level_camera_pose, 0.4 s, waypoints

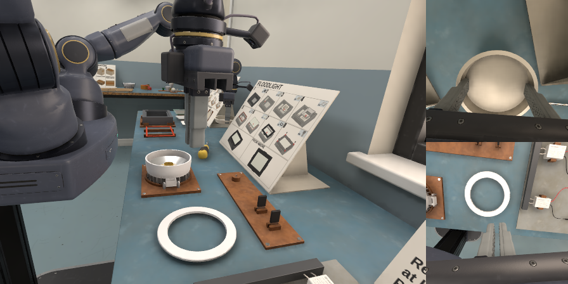R -21 97 321, 0 100 0, 45 0 -89, 7. L 79 214 1025, 0 100 0, -10 0 -99, 88. Base. Camera 293, 2 31 95, 100 -6 0
R495524330500600500545500411007 L520554506500600500490500401088 B500500500

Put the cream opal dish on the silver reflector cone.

R495524330500600500545500411008 L494552493500600500490500401094
